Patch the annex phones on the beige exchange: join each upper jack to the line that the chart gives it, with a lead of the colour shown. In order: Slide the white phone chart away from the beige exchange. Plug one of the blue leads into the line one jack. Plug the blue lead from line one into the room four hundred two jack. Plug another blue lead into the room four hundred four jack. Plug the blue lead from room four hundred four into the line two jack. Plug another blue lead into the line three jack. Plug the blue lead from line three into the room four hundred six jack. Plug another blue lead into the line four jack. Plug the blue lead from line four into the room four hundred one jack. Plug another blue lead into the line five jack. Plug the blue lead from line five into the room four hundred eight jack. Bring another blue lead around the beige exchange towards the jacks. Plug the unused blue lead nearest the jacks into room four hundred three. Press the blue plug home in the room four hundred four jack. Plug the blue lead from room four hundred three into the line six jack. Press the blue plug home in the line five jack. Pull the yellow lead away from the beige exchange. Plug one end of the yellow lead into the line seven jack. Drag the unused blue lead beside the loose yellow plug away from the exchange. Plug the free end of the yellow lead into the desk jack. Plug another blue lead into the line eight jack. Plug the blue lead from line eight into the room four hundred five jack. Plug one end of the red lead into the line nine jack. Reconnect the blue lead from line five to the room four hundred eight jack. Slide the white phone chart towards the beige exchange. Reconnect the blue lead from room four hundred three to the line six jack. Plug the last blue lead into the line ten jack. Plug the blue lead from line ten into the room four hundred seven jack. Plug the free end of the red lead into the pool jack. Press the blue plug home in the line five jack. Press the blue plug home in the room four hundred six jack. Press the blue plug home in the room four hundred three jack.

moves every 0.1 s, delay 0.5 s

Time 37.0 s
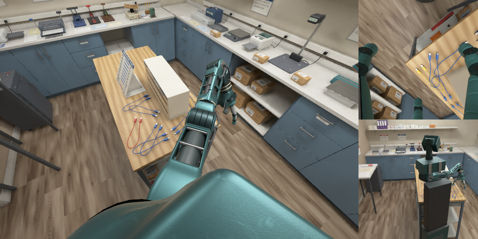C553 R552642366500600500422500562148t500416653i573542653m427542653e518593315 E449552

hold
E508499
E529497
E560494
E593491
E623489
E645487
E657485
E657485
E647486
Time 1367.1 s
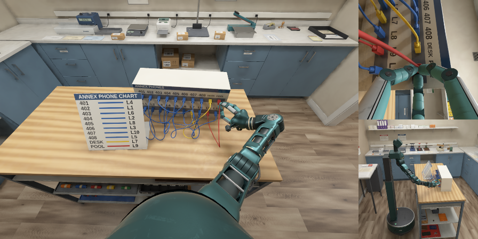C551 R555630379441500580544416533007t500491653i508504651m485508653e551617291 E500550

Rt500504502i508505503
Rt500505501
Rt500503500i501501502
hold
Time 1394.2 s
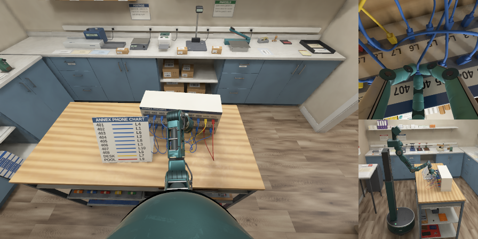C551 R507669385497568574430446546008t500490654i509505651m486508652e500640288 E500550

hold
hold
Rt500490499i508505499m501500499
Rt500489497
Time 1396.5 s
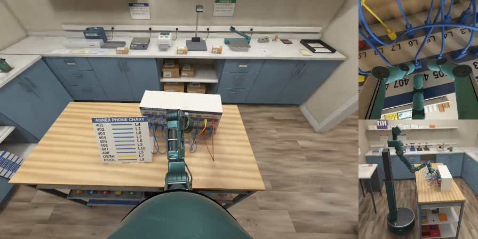C551 R507664382497567574430446546024t500484652i524514652m486508653e500640286 E500550

R484491489500495500500
R485491487500495500500
R486492486499495500500
R485494490498495501500
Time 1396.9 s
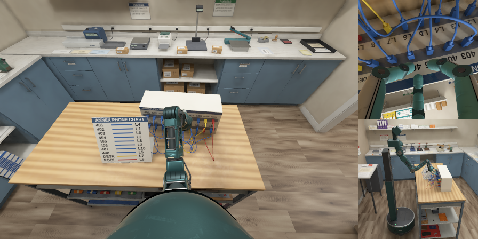C551 R503657380495567574429446544024t500484652i524514652m486508653e499640286 E500550

R483497494497494501500
R482500502497494501500
R482503508498495501500
R482505512499497501500
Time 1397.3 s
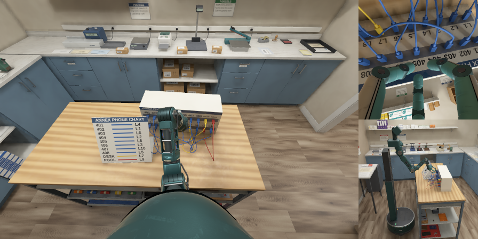C551 R496654375490567574426446539024t500484652i524514652m486508653e497641285 E500550

R483506513499498501500
R484506513499498501500
R484507512499498501500
R484507512
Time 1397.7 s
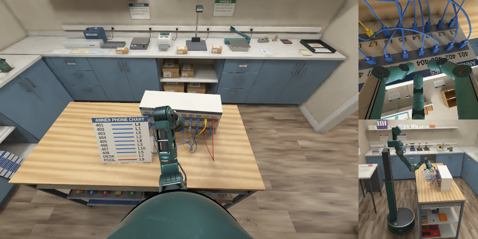C551 R489653374483569570423446535024t500484652i524514652m486508653e495641285 E500550

R485508512499499501500
R486509511499499501500
R488510510499499501500
R492510506
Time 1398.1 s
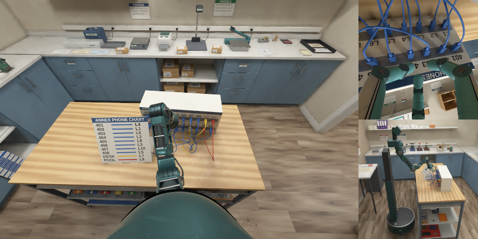C551 R482656379480570568423446533024t500484652i524514652m486508653e492638288 E500550

R496508502
R499505500
hold
hold
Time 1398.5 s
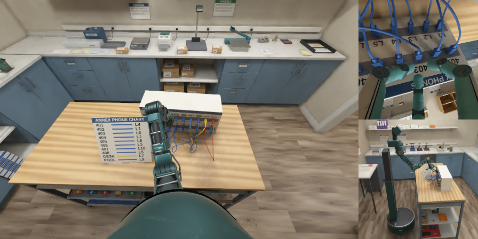C551 R475659383479571567423445533024t500484652i524514652m486508653e490635292 E500550

hold
hold
R500504501
R499508501500499499500
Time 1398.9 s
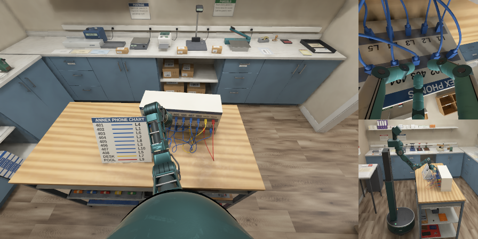C551 R474662384478571567423445533024t500484652i524514652m486508653e489635292 E500550

R499511501
R498511502
R499510502
R499509502
hold
R500502500
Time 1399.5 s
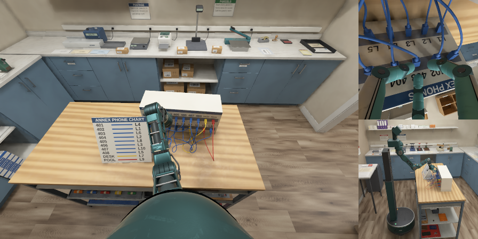C551 R474664385478571567423446533024t500484652i524514652m486508653e489635292 E500550

hold
Rm501499499
Rt500508500i491495500m499500499
Ri489494499m501499499
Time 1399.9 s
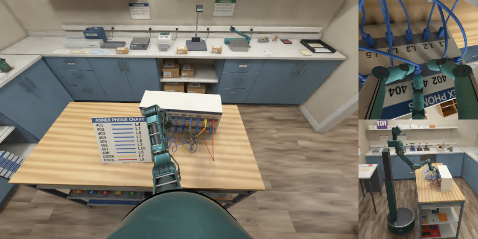C551 R473668386478571567422446532024t500484652i524514652m486508653e489635292 E500550

Ri489493498
Rt500506500i487493497m503499500
Rt500508499i487493496m503498500
R499500501t500509497i487493495m504498499
Rt500510495i486492493m505497499
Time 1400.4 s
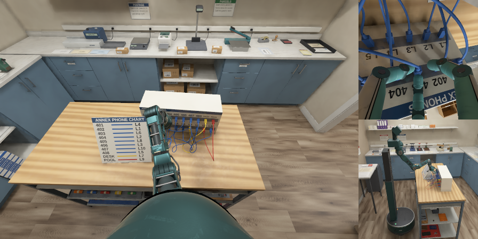C551 R473668386478571567422446532021t500485652i522513652m486508652e489635291 E500550

Rt500510493i486492493m505497498
Rt500511491m505497497
hold
hold
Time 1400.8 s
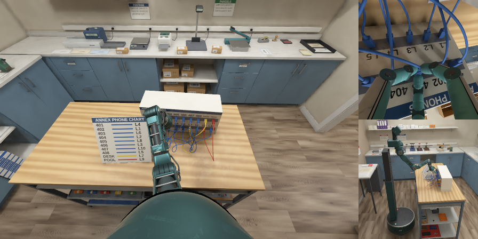C551 R473668386478571567422446532010t500490654i511506652m485508653e489636292 E500550

hold
hold
hold
R500501503
R499501505
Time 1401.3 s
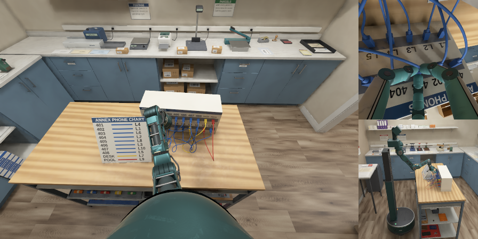C551 R473668386478571567422446532007t500491652i510506652m487508652e489636292 E500550

R499501506
R499501508
R499501509
R499501510
R499501510t500499503m497502502
R499501510t500498504m495503503
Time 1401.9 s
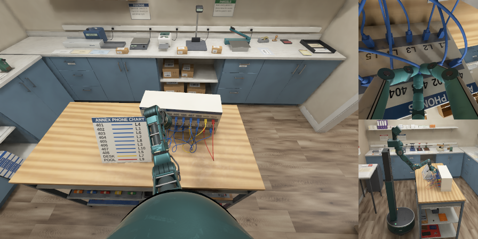C551 R473668386478571567422446532006t500492651i510506652m487507652e489635292 E500550

R499501510t500500504
Rt500500503m499501500
Rt500501502m501499499
Rt500502499m502499499
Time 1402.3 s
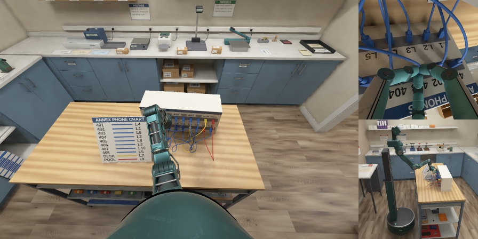C551 R473668387478572566422446533004t500492650i508505652m488507651e488634294 E500550

hold
R499502511
R499501510
R499500510
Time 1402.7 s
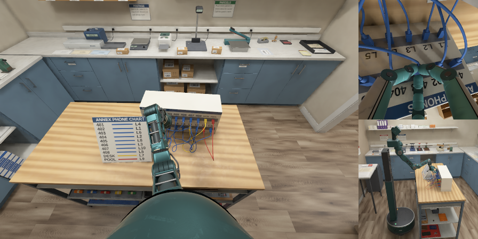C551 R473668388478572566422447533007t500491655i507504652m484509654e488634295 E500550

hold
hold
R500500510
R500499510
R500498510
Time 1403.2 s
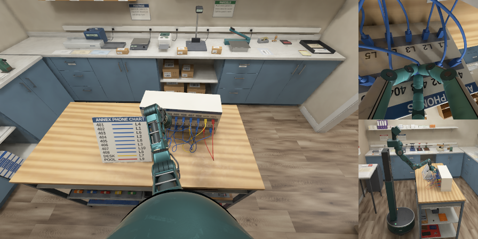C551 R473668387478572566422447533006t500491654i507504652m486508653e488634295 E500550

hold
R500499510
hold
hold
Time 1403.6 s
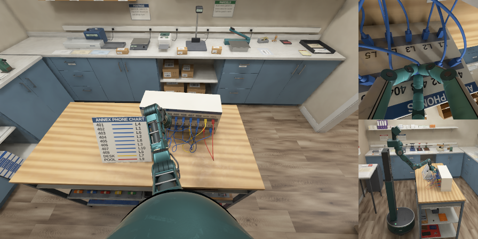C551 R473668387478572566422447533006t500491654i507504652m486508653e488634295 E500550

hold
R500500507
R499501504
R499501501
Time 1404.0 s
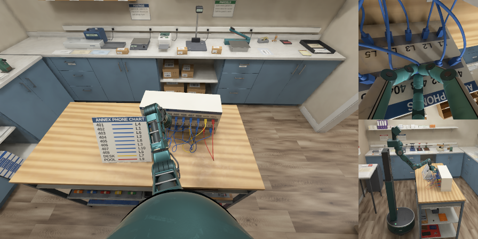C551 R473667387478572566422447533006t500490654i507504652m486508653e488634295 E500550

R499501499t500503496
Rt500504494
Rt500504493
Rt500508493
Rt500505498
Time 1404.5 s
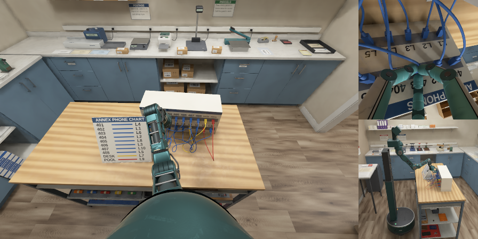C551 R473667386478572566422446533006t500490655i506504651m486508653e488634294 E500550

Rt500503501
Rt500502502
Rt500493501i510506501
hold
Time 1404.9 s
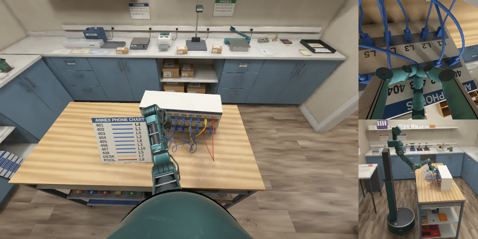C551 R472667386478571567422446532003t500490650i503501649m486508653e488635292 E500550

Ri511506502
R500500500i513507503
Ri513508503
hold
Ri505503501
hold
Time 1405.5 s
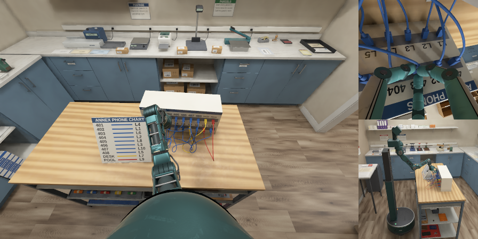C551 R473667385478571567422446532011t500484652i508505649m486508653e488635292 E500550

hold
hold
R501494499
R502488498
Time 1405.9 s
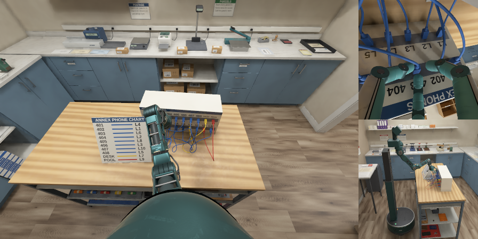C551 R473667385478571567422446532023t500483652i522513652m486508653e488635292 E500550

R502483499
R502481499
R504479498
R507479495500499500500
R516480490501495500500
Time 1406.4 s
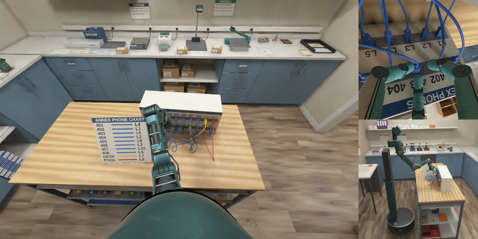C551 R473666385478571567422446532024t500483652i524514652m486508653e488635292 E500550

R525481485502492500500
R531484481502491500500
R532485480502490500500
R533486481501490499500
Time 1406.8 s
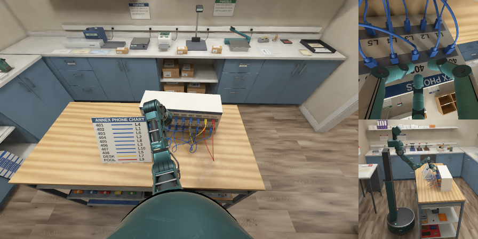C551 R474658384478571567422446532024t500483652i524514652m486508653e489634293 E500550

R533487484501491498500
R534487488501492498500
R533489491500493498500
R522492495
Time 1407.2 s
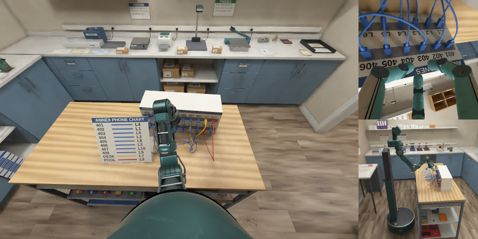C551 R484650378471570566419445522024t500483652i524514652m486508653e494637291 E500550

hold
hold
R499500501500500500500
R499500501
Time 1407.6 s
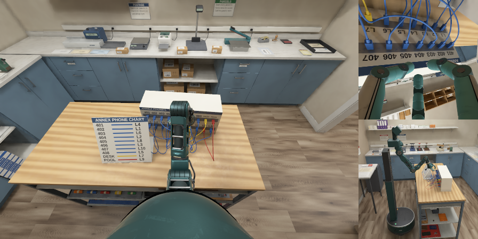C551 R498644372464569563416447511024t500483652i524514652m486508653e502639288 E500550

R503500501t500495500i496497500m495503500
R516496501499498500500t500490500i501500500m490506500
R530492501498496499500t500485500i506503500m486508500
R538491502498496499500t500483500i512507500m484509500
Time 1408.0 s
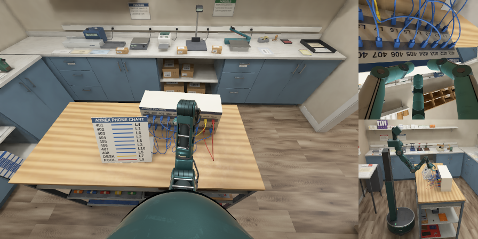C551 R502643371463570561415447509024t500483652i524514652m486508653e505638289 E500550

R539493503498496500500t500483500i514508500m484509500
R539493504498497501500t500483500i515509500m484509500
R539491505498498501500t500483500i516509500m484509500
R539490506498499501500t500483500i516509500m484509500
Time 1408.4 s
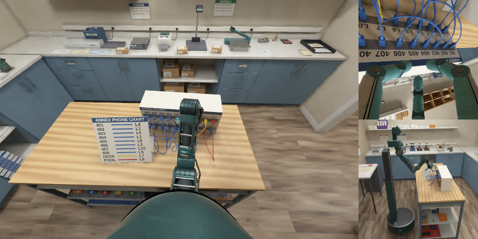C551 R506642372462570560415448508033t500475652i523513653m480512653e507638290 E500550

R539489506498499501500t500483500i516509500m484509500
R538489504499499501500t500483500i516509500m484509500
R537488502499499501500t500483499i516509499m484509499
R537487500499499502500t500482499i516509499m484509499
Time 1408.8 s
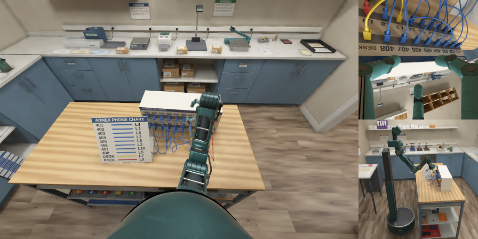C551 R522639373459572556415448505076t500453653i540523653m461523653e516633294 E500550

R537486499t500489500
R538487498500499501500t500494501
R538488496500498500500t500499500
R537486494501498500500
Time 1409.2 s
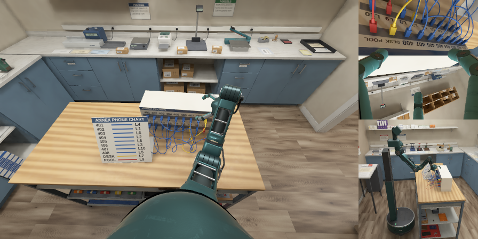C551 R538635375456573553416446505122t500430653i560534653m440534653e526626299 E500550

R535485493502498499500
R534484491502497499500
R533485489502497499500
R526489491501498499500
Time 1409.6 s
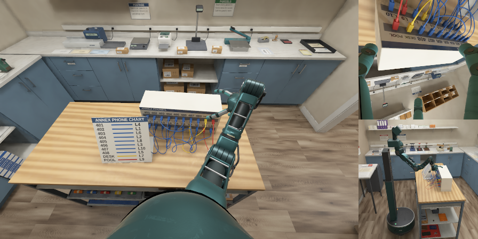C551 R553629375454572552417444503148t500416653i573542652m427542652e537619301 E500550

R516494495501499499500
R507498498
hold
hold
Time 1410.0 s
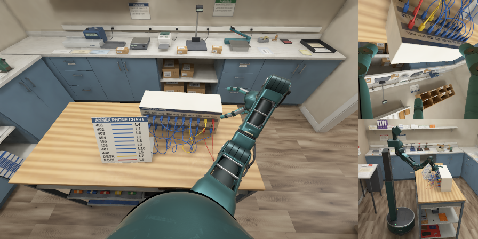C551 R568623372452571551417445499148t500416652i573542652m427542652e546612300 E500550

hold
hold
hold
hold
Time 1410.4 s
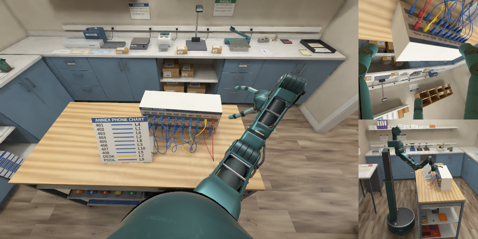C551 R574621370452571551416446497148t500416652i573542652m427542652e551608299 E500550

hold
hold
hold
hold
hold
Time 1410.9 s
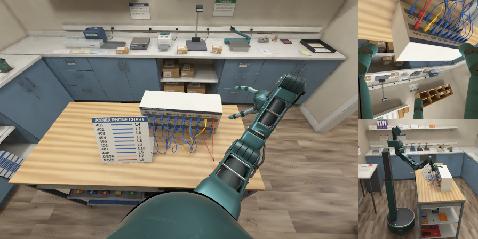C551 R574621370452571551416446497148t500416652i573542652m427542652e551608299 E500550

hold
hold
hold
hold
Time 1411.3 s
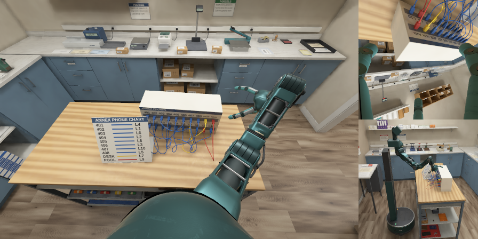C551 R574621370452571551416446497148t500416652i573542652m427542652e551608299 E500550

hold
hold
hold
hold
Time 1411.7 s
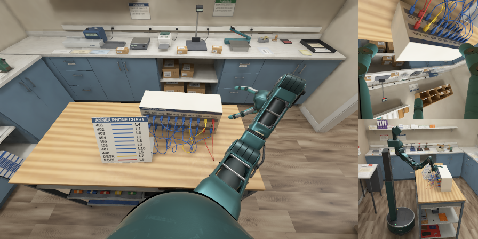C551 R574621370452571551416446497148t500416652i573542652m427542652e551608299 E500550

done
